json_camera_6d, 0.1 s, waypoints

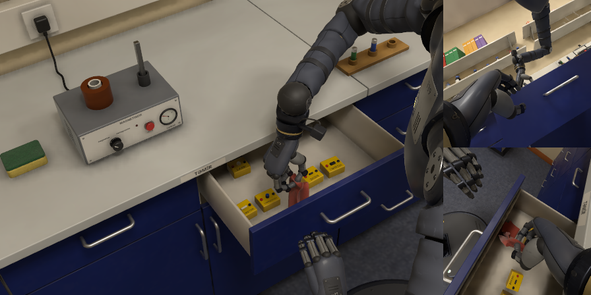R 177 88 1305, 48 61 63, -77 64 -4, 0, tips 17 39 106, 19 55 107, 6 45 63, -10 43 56, -22 42 51. L 209 212 1179, -15 -38 91, 13 91 40, 32, tips 15 -23 124, 21 -70 125, 4 -70 125, -12 -70 122, -27 -72 109. Camera 1093, -7 -72 -69
{"right": {"position": [0.177, 0.088, 1.305], "rotation": [0.431, 0.461, -0.776, -0.766, 0.641, -0.044], "gripper": 0.000, "thumb": [0.017, 0.039, 0.106], "index": [0.019, 0.055, 0.107], "middle": [0.006, 0.045, 0.063], "ring": [-0.010, 0.043, 0.056], "little": [-0.022, 0.042, 0.051]}, "left": {"position": [0.209, 0.212, 1.179], "rotation": [0.980, -0.176, 0.089, 0.127, 0.908, 0.399], "gripper": 0.032, "thumb": [0.015, -0.023, 0.124], "index": [0.021, -0.070, 0.125], "middle": [0.004, -0.070, 0.125], "ring": [-0.012, -0.070, 0.122], "little": [-0.027, -0.072, 0.109]}}

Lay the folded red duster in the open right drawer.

{"right": {"position": [0.217, 0.099, 1.347], "rotation": [0.421, 0.466, -0.778, -0.754, 0.657, -0.015], "gripper": 0.000, "thumb": [0.018, 0.044, 0.103], "index": [0.020, 0.051, 0.104], "middle": [0.006, 0.044, 0.063], "ring": [-0.010, 0.043, 0.056], "little": [-0.021, 0.041, 0.052]}, "left": {"position": [0.209, 0.212, 1.180], "rotation": [0.981, -0.171, 0.088, 0.124, 0.911, 0.395], "gripper": 0.031, "thumb": [0.015, -0.023, 0.124], "index": [0.022, -0.070, 0.125], "middle": [0.004, -0.070, 0.125], "ring": [-0.012, -0.070, 0.122], "little": [-0.027, -0.072, 0.109]}}
